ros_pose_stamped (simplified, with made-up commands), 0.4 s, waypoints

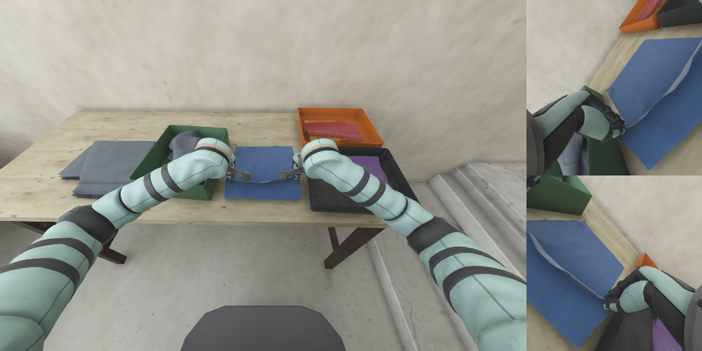R 539 -107 877, 2 1 -100, 100 5 2, 0, tips 12 32 106, 18 40 105, 3 38 106. L 540 107 878, 3 7 -100, -100 5 -3, 0, tips 13 -32 105, 17 -41 105, 4 -41 105. Base. Head 0 40. Camera 168 0 1321, 64 0 -77, 0 -100 0
right_pose: {position: {x: 0.5389, y: -0.1075, z: 0.8768}, orientation: {x: 0.689, y: 0.725, z: 0.010, w: 0.007}}
right_gripper: {position: 0.0000}
right_thumb: {thumb_x: 0.0120, thumb_y: 0.0322, thumb_z: 0.1057}
right_index: {index_x: 0.0179, index_y: 0.0404, index_z: 0.1049}
right_middle: {middle_x: 0.0027, middle_y: 0.0382, middle_z: 0.1058}
left_pose: {position: {x: 0.5402, y: 0.1070, z: 0.8776}, orientation: {x: -0.688, y: 0.725, z: 0.016, w: 0.036}}
left_gripper: {position: 0.0000}
left_thumb: {thumb_x: 0.0126, thumb_y: -0.0324, thumb_z: 0.1046}
left_index: {index_x: 0.0172, index_y: -0.0412, index_z: 0.1052}
left_middle: {middle_x: 0.0039, middle_y: -0.0408, middle_z: 0.1049}
base: {forward: 0.0000, left: 0.0000, turn_left: 0.000}
head: {pan: 0.000, tilt: 0.699}

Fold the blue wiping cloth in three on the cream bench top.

right_pose: {position: {x: 0.5757, y: -0.1072, z: 0.8604}, orientation: {x: 0.723, y: 0.685, z: -0.058, w: -0.064}}
right_thumb: {thumb_x: 0.0135, thumb_y: 0.0488, thumb_z: 0.1000}
right_index: {index_x: 0.0166, index_y: 0.0314, index_z: 0.1013}
right_middle: {middle_x: 0.0037, middle_y: 0.0347, middle_z: 0.1037}
left_pose: {position: {x: 0.5768, y: 0.1058, z: 0.8629}, orientation: {x: -0.721, y: 0.686, z: 0.094, w: -0.029}}
left_thumb: {thumb_x: 0.0136, thumb_y: -0.0438, thumb_z: 0.1007}
left_index: {index_x: 0.0166, index_y: -0.0335, index_z: 0.1026}
left_middle: {middle_x: 0.0041, middle_y: -0.0384, middle_z: 0.1035}
base: {forward: 0.0001, left: 0.0000, turn_left: 0.000}
